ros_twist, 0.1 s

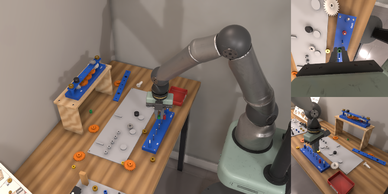R 439 46 77, 1 1 -100, -96 -27 -1, 13. Camera 122 903 1025, 30 -67 -67, -92 -39 -2

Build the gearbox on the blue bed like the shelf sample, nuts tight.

twist: {linear: {x: -0.010, y: -0.024, z: -0.038}, angular: {x: 0.00, y: 0.00, z: 0.00}}
gripper: {position: 0.000}
